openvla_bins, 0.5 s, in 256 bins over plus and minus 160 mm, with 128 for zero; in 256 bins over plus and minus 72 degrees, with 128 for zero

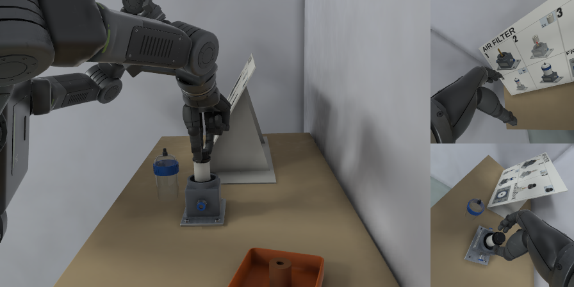R -26 14 835, 5 96 26, 18 -26 95, 37, tips 15 21 124, 24 72 126, 6 74 125, -10 42 59, -22 40 54. L -100 -219 1281, 4 96 26, -97 10 -21, 96, tips 15 12 123, 21 -106 124, 4 -106 125, -13 -107 122, -28 -104 102. Base. Camera 357, -4 -96 -26

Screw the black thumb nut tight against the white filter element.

129 128 128 123 40 105 97 128 128 128 128 128 128 128 125 128 128 128 129 128 129 131 128 128 128 128 128 128 255 128 128 128 128 128 128 128 128 128 128 128 128 128 128 128 128 128 128
